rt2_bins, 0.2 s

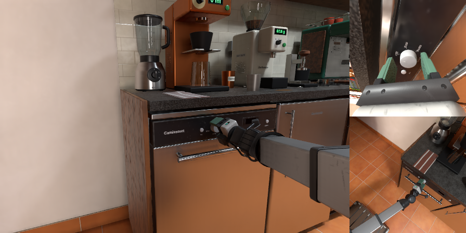R 919 -239 778, 100 0 0, 0 -50 -87, 58. Camera 290 198 988, 91 -37 -21, -38 -93 -1

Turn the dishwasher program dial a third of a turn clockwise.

0 133 128 128 128 128 128 99
